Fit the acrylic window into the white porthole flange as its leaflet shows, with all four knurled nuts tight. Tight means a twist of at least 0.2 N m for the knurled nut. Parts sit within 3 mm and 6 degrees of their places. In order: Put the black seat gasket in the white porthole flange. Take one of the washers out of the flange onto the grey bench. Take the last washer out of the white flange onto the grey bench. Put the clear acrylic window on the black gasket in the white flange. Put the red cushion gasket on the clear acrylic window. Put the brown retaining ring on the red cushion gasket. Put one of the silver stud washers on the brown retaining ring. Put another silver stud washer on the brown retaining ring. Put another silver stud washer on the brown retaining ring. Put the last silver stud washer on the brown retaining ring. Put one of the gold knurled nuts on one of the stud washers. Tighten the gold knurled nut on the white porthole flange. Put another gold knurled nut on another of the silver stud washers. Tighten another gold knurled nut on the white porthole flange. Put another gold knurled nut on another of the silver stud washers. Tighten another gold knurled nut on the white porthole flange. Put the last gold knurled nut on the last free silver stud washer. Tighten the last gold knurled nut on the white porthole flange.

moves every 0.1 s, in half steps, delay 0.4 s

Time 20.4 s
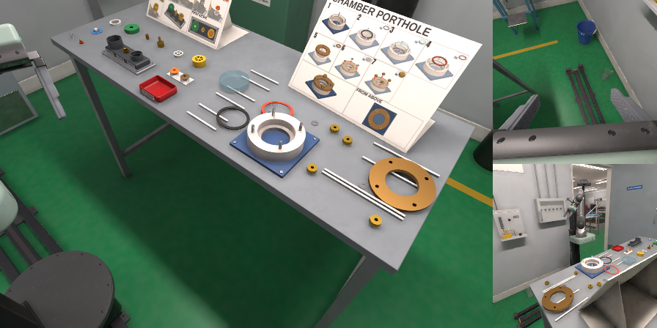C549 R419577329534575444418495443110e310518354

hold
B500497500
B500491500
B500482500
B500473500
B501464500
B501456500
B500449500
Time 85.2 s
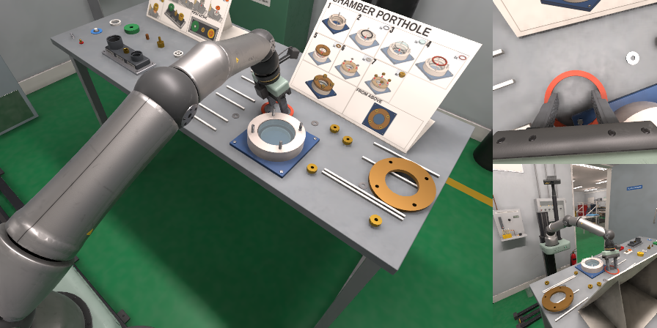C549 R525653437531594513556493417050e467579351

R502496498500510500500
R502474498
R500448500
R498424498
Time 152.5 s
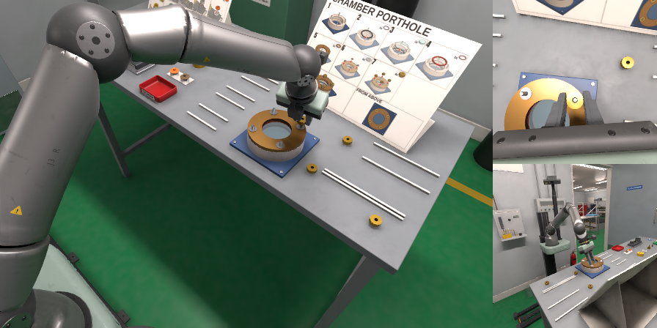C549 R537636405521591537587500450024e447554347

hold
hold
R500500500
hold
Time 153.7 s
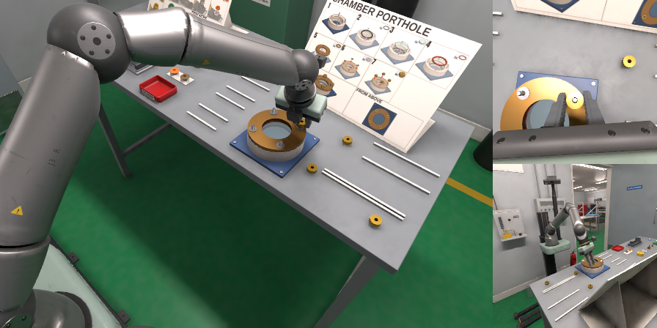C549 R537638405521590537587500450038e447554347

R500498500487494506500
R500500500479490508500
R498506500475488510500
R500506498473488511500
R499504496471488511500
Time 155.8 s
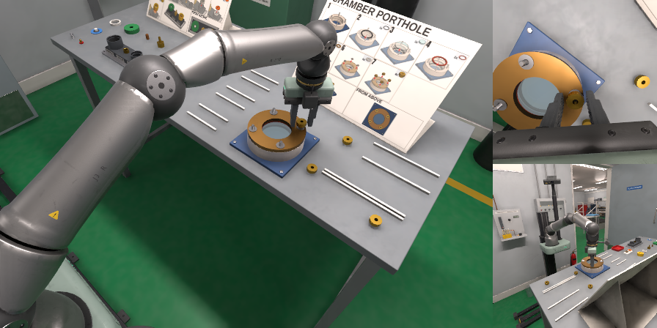C549 R536639404500600500597500522034e463574351

R500498500500394500500
R500500500500394500500
R500500500500394500500
R500500500500396500500
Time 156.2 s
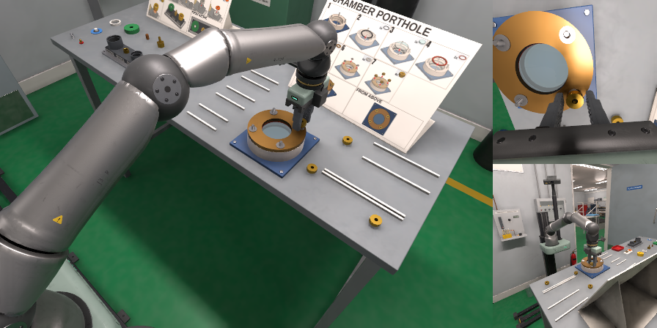C549 R536639404500600500551500586034e464572349

R500500500500394500500
R500500500500394500500
R498500500498394500500
R500500500498394500500
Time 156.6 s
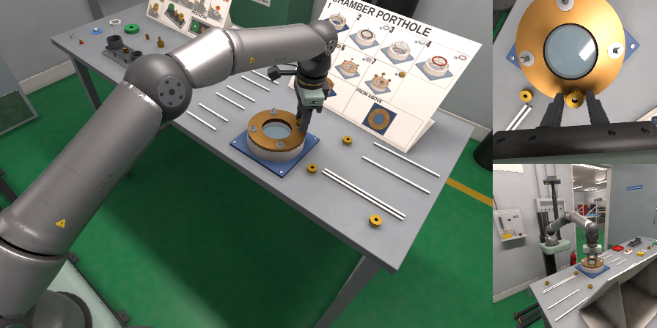C549 R536639404500600500473500596034e466571347

R500502500500396500500
R500500500500396500500
R500500500500394500500e505498495
R500500500500394500500
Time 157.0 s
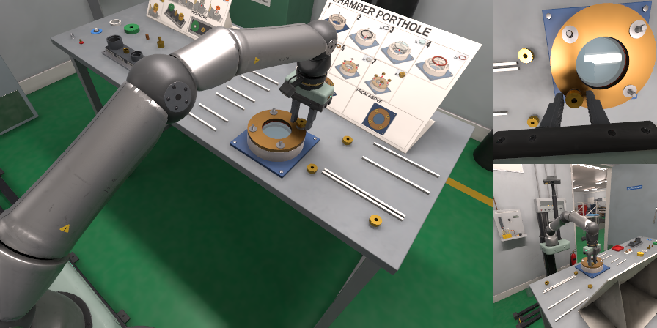C549 R536639404500600500407500537034e468570345

R500500500500394500500
R500500500500394500500
R500500500500396500500
R500498500500396500500
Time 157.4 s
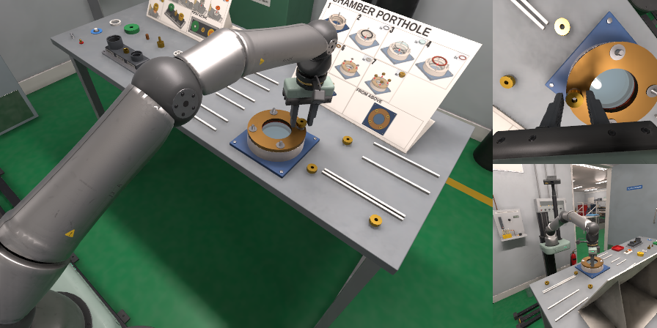C549 R536639404500600500405500469034e470570343

R500500500500394500500
R500502500500394500500
R500500500500402500500
R500500500500440500500
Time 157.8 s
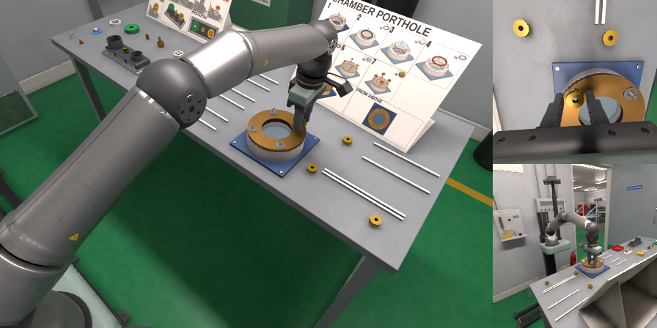C549 R536639404500600500457500410034e473570341

R500500500500480500500
hold
hold
R500500500500514500478
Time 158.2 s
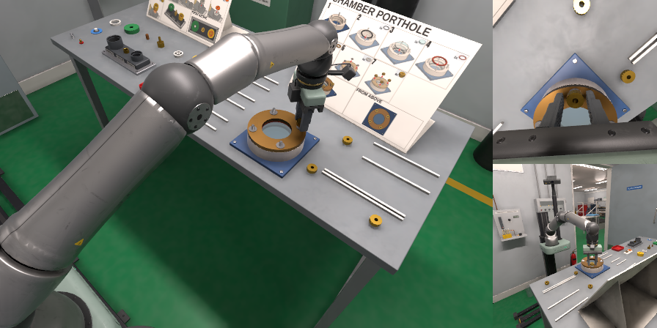C549 R536639404500600500529500404034e475570339

R500500500500532500500
R500500502500562500500
R500500502500592500500
R500500502502604500500
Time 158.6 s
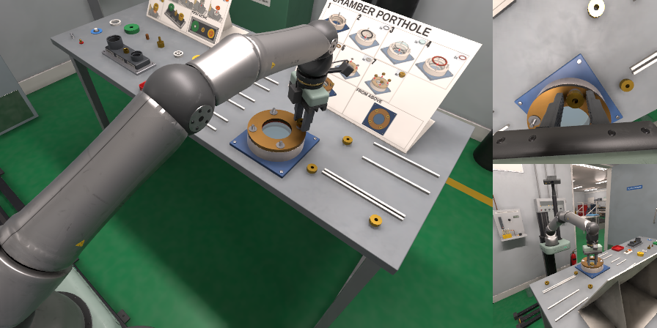C549 R536639404500600500529500404034e475570339

R500500502500606500500
R500500502500606500500e485502517
R500500502500606498500
R500500502500606500500
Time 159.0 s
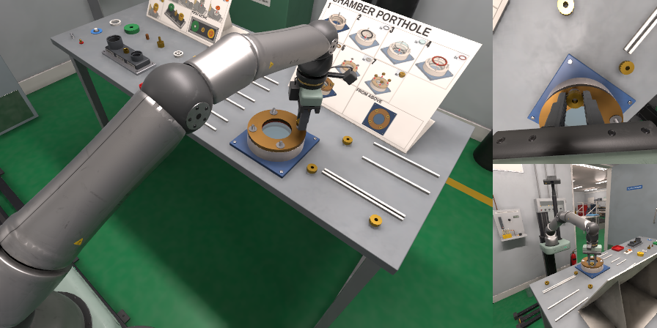C549 R536639404500600500478500402025e473569340

R500500502502604500500
R500500502500606500500
R500500502500606500500
R500500502500606500500
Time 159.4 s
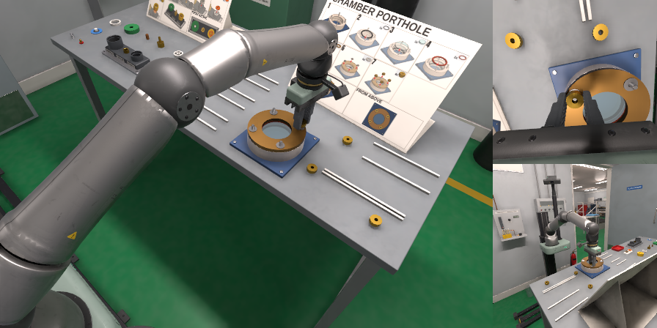C549 R536639404500600500414500449025e470570343

R500500502500606500500
R500500502500606500500
R500500502502606500500
R500500502500604498500
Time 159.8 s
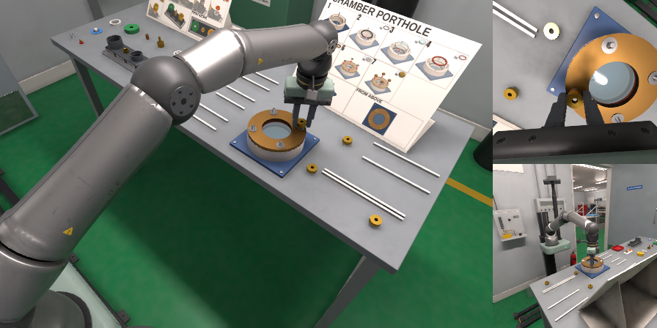C549 R536639404500600500404500527025e468571345

R500500502500604500500
R500500502502606500500
R500500502500606500500e486510513
R500500502500606500500
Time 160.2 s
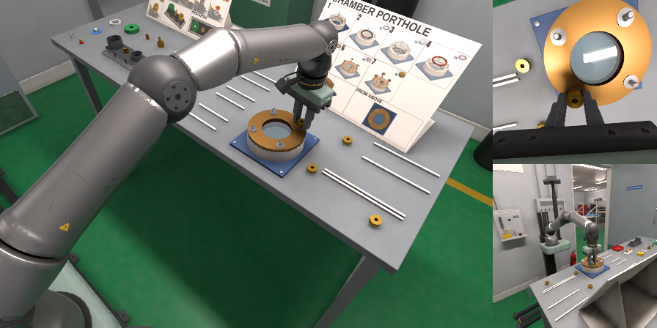C549 R536639404500600500453500588025e467571347

R500500502500606498500
R500500502500606500500
R500500502502604500500
R500500502500604498500
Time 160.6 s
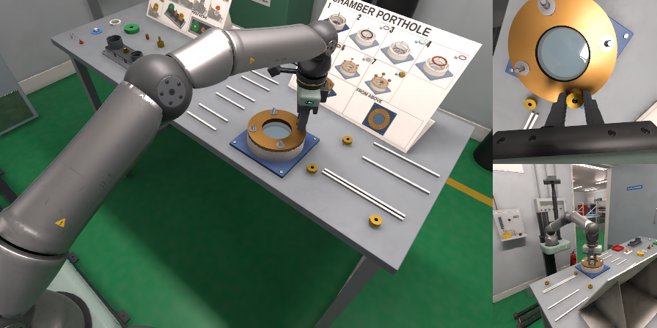C549 R536639404500600500531500595025e464573350

R500500502500606500500
R500500502502606500500
R500500502502600498500
R500500502500562500500
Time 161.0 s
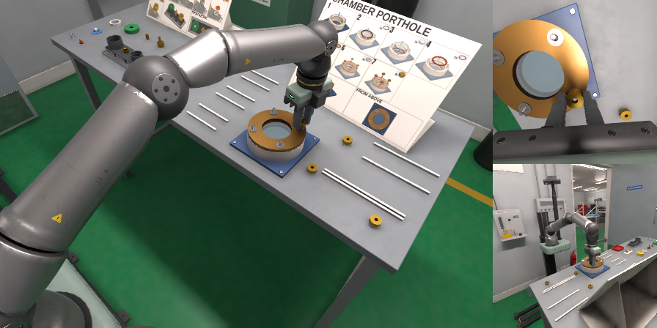C549 R536640404500600500590500544025e463574351

R500500502500520500500
hold
hold
R500500502500486500514
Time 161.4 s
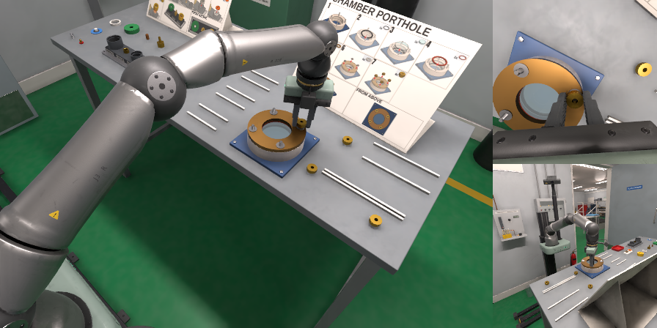C549 R536640404500600500596500471025e462576353

R500500502500468500509
R500500502502436500500
R500500502502406500500e499494496
R500500502500394500500
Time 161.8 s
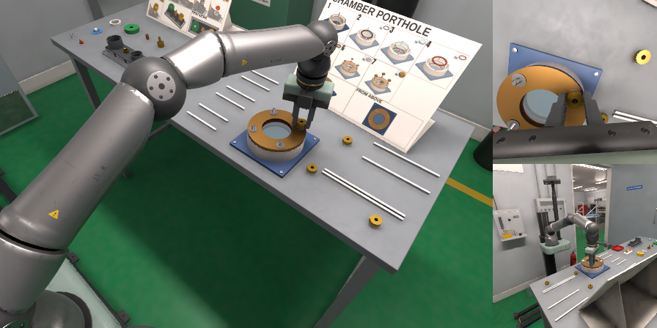C549 R536640404500600500595500469025e462576353

R500500500500392500500
R502500498500394500500
R500500498500394500500
R500500500500394500500
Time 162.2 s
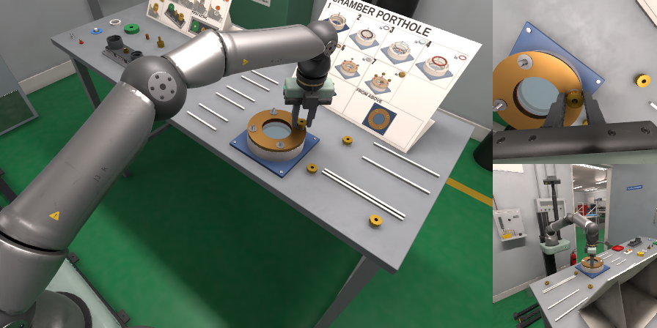C549 R536640404500600500598500522034e463575352

R500500500500394500500
R500500500500394500500
R500500500500394500500
R500500498500394500500
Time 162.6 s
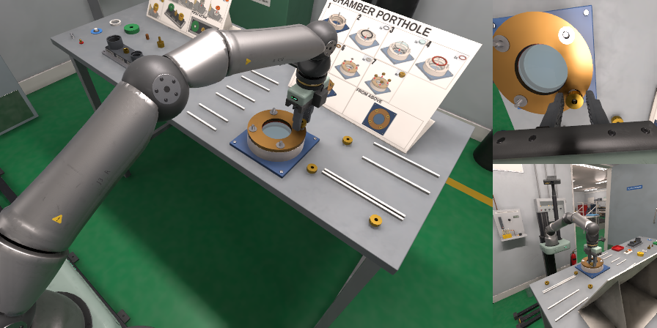C549 R536640404500600500551500586034e464573349

R500500498500396500500
R500500500500396500500
R500500500500394498500e506496497
R502500500500394498500
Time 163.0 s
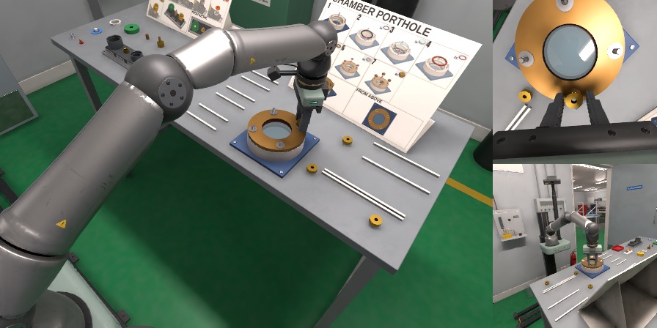C549 R536640404500600500473500596034e466571347

R498500500500394500500
R500500500498394500500
R500500500498394500500
R500500500500396500500
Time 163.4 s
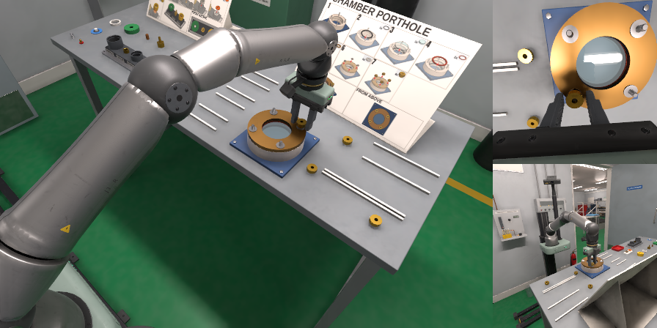C549 R536640404500600500412500547034e468570345

R502500500500396500500
R500500500500394500500
R500502500500394500500
R500500500500394500500
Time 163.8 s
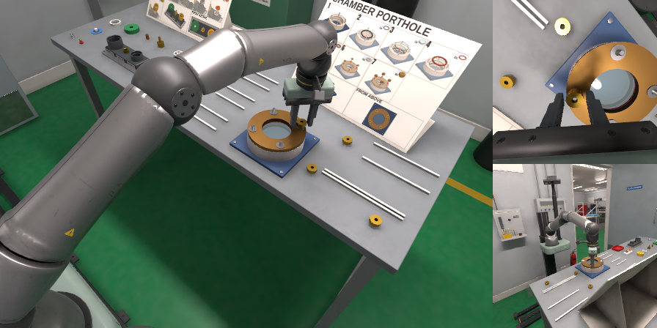C549 R536640404500600500409500459034e470570343

R500500500500394500500
R500500500500396500500
R500498500500402500500e503498495
R500500500500440500500
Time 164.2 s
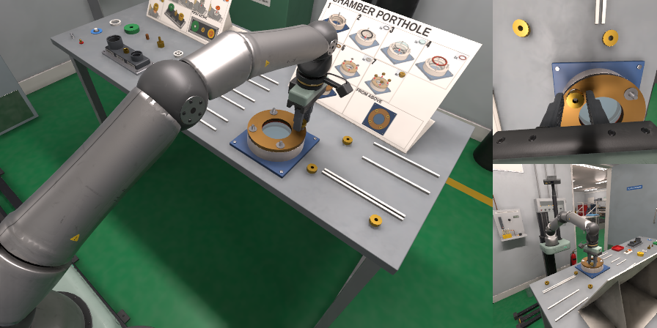C549 R536640404500600500457500410034e473570340

R500500500500480500500
R500500500
hold
R500500500500502500478
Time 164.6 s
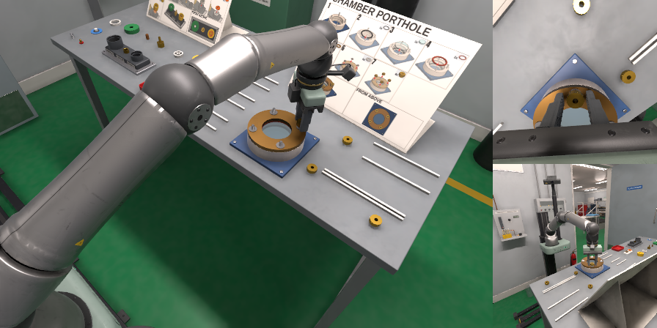C549 R536640404500600500531500405034e474570339

R500500500500514500500
R500500502502532500500
R500500502502562500500
R500500502500590500500
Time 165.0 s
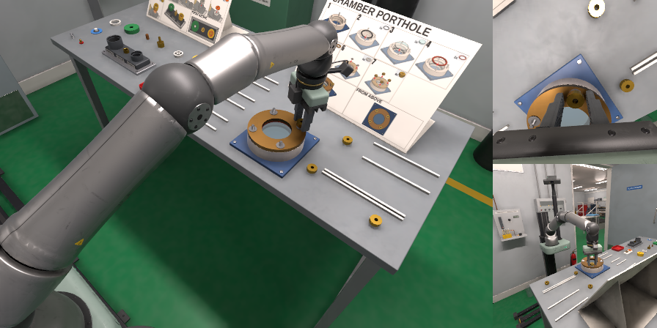C549 R536640404500600500532500405025e474570339

R498500502500604500500
R498500502500606500500
R498500502500606500500
R500500502500606500500
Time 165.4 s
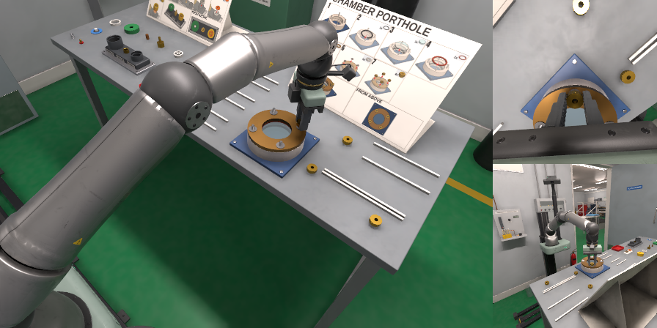C549 R536640404500600500498500400024e473570340

R500500502500606500500
R500500502502606500500
R498500502502606500500
R500500502500606500500
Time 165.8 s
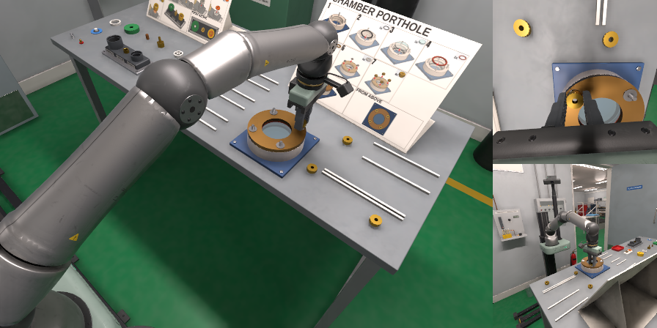C549 R536640404500600500420500440024e471570342

R500500502500606500500
R500500502500606500500
R500500502500606500500e484508515
R500502502500606500500
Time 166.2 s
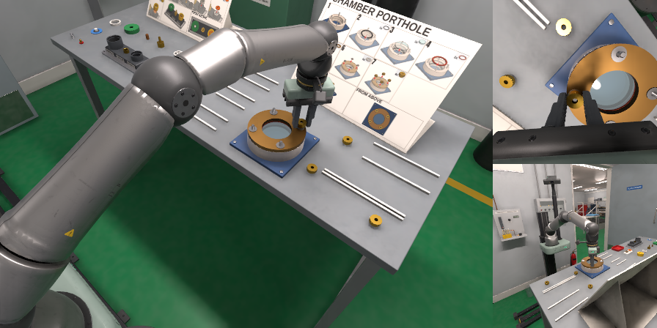C549 R536640404500600500401500517024e469570344

R500502502500606500500
R500502502500604498500
R500502502500604498500
R500502502500606500500
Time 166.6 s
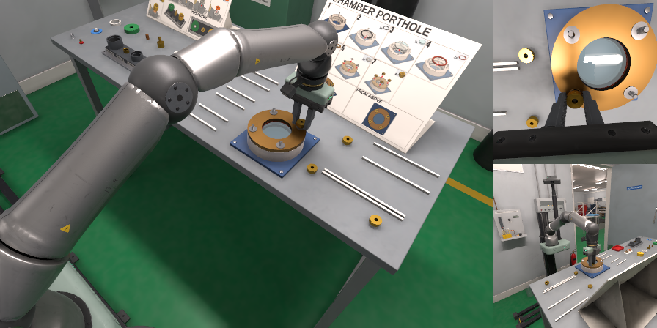C549 R536640404500600500436500577024e467571347

R500502502502606500500
R500502502500606500500
R500502502500606500500
R500502502502606500500
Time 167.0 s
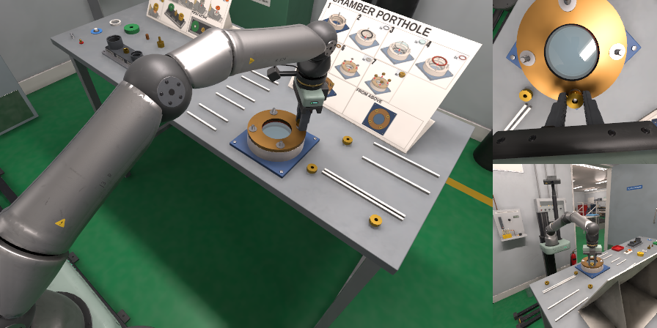C549 R536640404500600500511500599024e465573349

R500502500500606500500
R500502500500606500500
R500502500500606498500
R500502500500598500500e488510512
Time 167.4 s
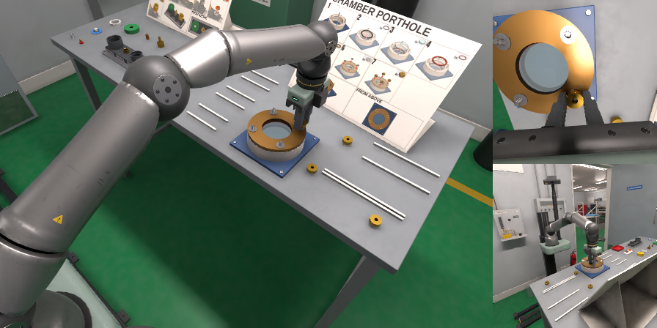C549 R536640404500600500580500560024e463574351

R500502500500560500500
R500502500500520500500
hold
hold
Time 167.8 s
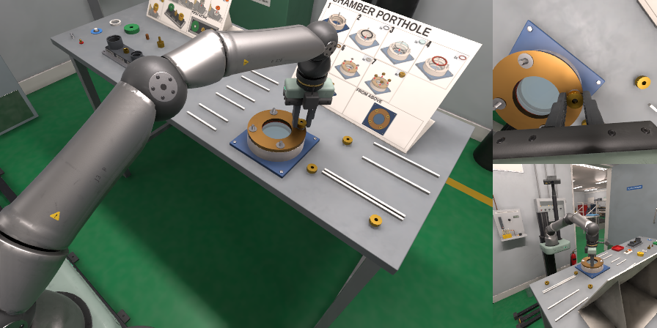C549 R536640404500600500599500485024e462575353

R500502500500486500515
R500502500500468500510
R500500500500438500500
R500498500500410500500
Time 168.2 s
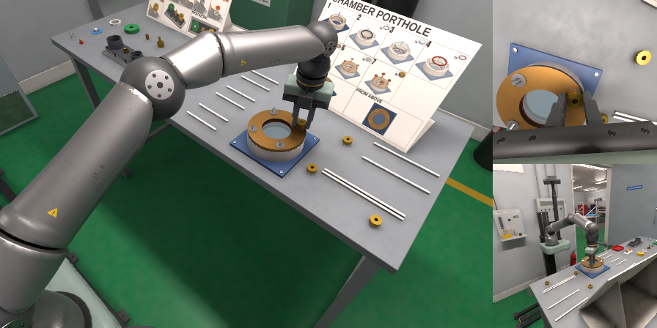C549 R536640404500600500595500468024e462576353

R502498500500396498500
R500498500500394500500
R498500500500394500500
R502500500500394500500
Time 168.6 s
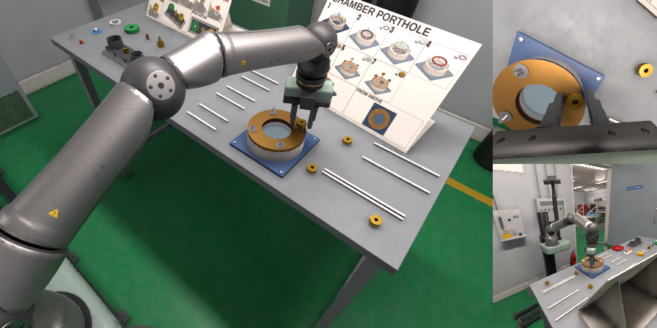C549 R536640404500600500600500503034e462575352

R500500500500396500500
R500500500500396500500
R500500498500394500500
R500500500500394500500e505500495
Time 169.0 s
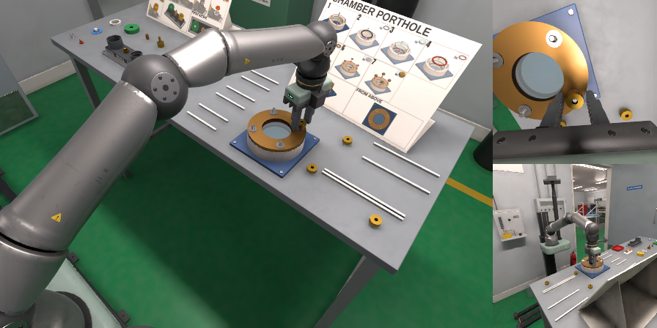C549 R536640404500600500567500574034e464573350

R500500500500394500500
R500500500498394500500
R502498498500396500500
R500500502500396500500
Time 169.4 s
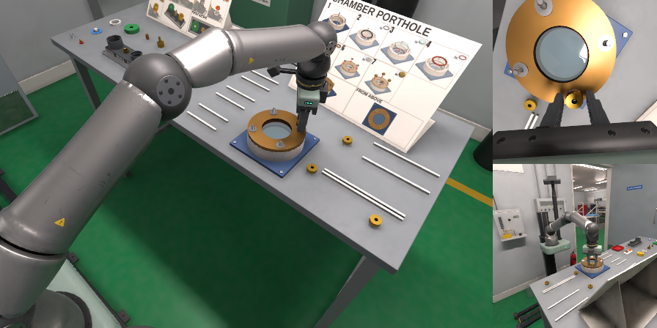C549 R536640404500600500493500600034e466572348

R500500500500394498500
R500500500500394500500
R498500500500394500500
R500502500500394500500
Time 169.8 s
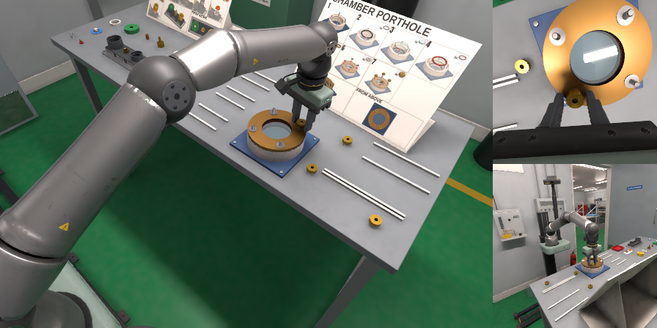C549 R536640404500600500423500564034e468571346

R500500500500394500500
R502500498500396498500
R500500500500396498500
R500500500500394500500
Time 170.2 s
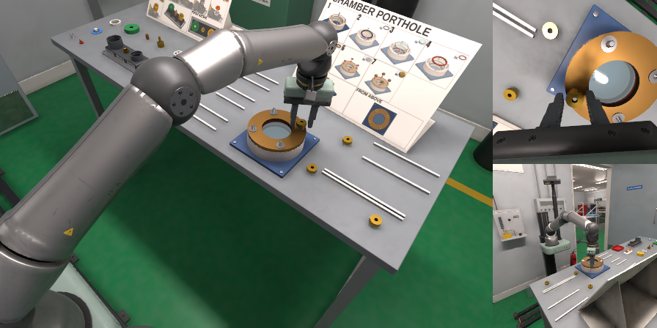C549 R536640404500600500401500488034e470570343

R500500500500394500500
R500500500500394500500e505500495
R500498502500396500500
R500500502500402500500
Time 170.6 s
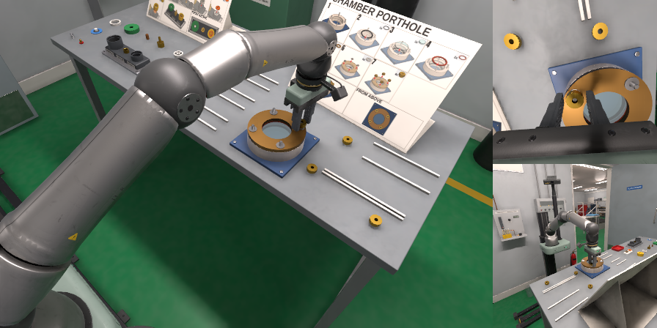C549 R536640404500600500448500414034e472570341

R500500498500440500500
R500500498500480500500
hold
hold
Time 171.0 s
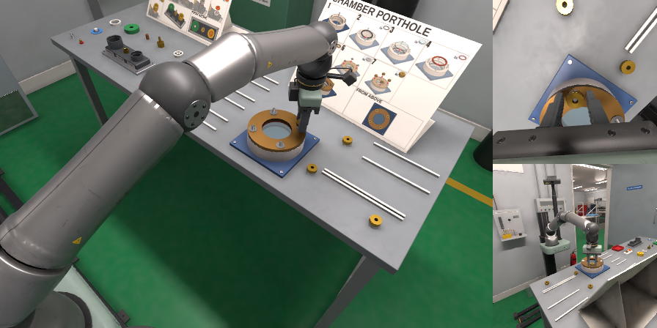C549 R536640404500600500515500401034e474570339

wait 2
R500500500500514500478
R500500500500532500500
R500500502500562500500
R500500502500590500500
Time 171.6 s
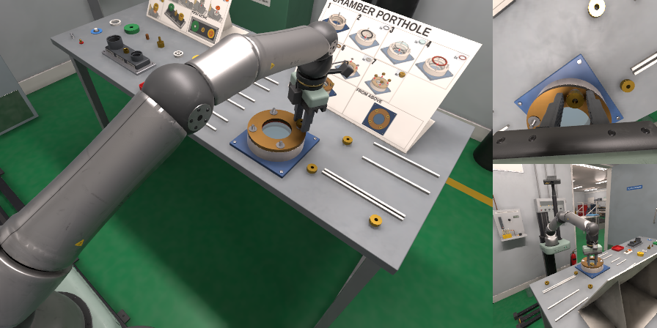C549 R536640404500600500533500405034e474570339

R500500502500604500500
R500500502500606500500
R500500502500606500500
R500502502500606500500
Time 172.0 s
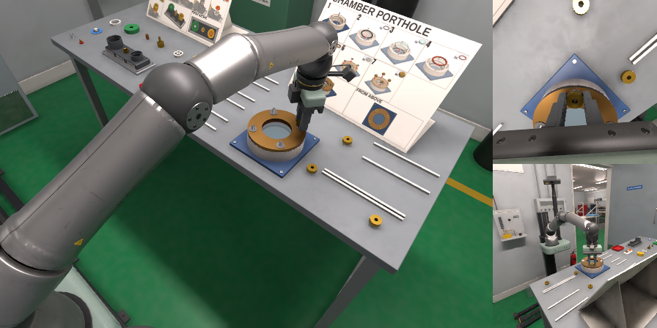C549 R536640404500600500498500400025e473570340

R500502502500606500500
R500502502500606500500
R500502502500606500500
R500502502500606500500
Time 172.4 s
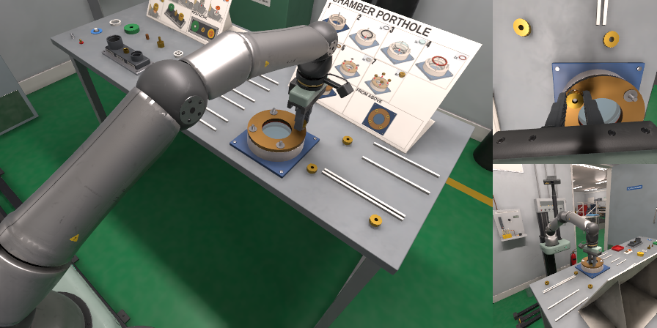C549 R536640404500600500426500432025e471570342

R500502502500606500500
R500502502500606500500e485506517
R500502502500606500500
R500502502500606500500
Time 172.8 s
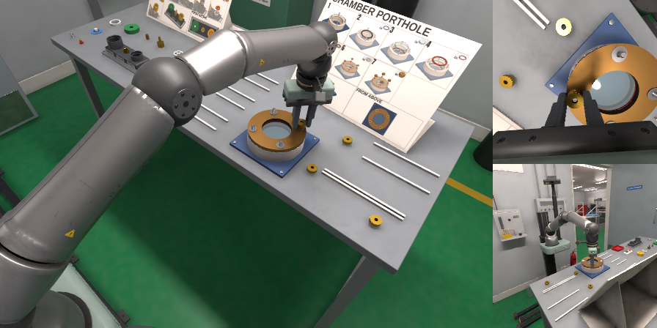C549 R536640404500600500400500506025e469570344

R500502502500606500500
R500502502500606500500
R500502502500606500500
R500502502500606500500
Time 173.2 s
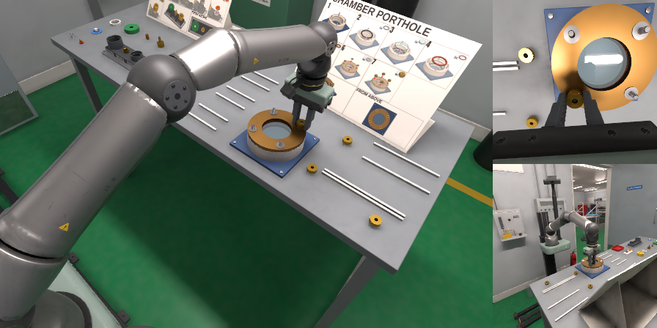C549 R536640404500600500436500577024e467571347

R500502502500606498500
R500502502500604498500
R500502502500604500500
R500502502502606500500
